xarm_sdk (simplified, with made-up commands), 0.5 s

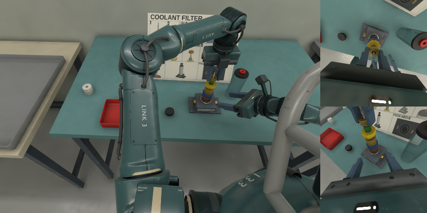R 469 -18 966, 58 59 -56, 72 -70 1, 66. L 525 40 1029, 0 0 -100, 12 -99 0, 27. Base. Camera 34 207 1483, 60 4 -80, 6 -100 0
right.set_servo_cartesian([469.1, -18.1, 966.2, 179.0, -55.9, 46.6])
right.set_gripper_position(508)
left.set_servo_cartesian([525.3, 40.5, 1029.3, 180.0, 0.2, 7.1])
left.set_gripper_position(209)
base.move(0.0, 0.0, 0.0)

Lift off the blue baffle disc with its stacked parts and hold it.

right.set_servo_cartesian([469.7, -18.2, 965.9, 179.1, -55.8, 46.6])
left.set_servo_cartesian([526.7, 39.8, 1030.4, 179.9, 0.3, 71.1])
left.set_gripper_position(139)
